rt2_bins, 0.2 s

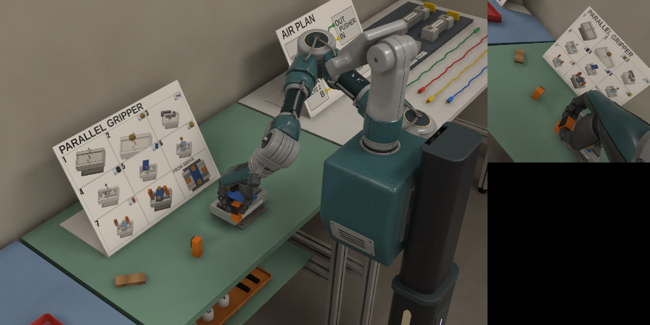R 377 68 106, 0 0 -100, 97 25 0, 17, tips 15 29 124, 23 62 125, 6 61 125, -10 42 56, -22 41 51. Base. Camera -443 1046 1162, 51 -63 -59, -78 -63 0

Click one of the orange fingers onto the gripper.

0 143 95 138 128 127 114 249 128 128 128 128 128 128 128 128 128 128 128 128 128 128 128 128 128 128
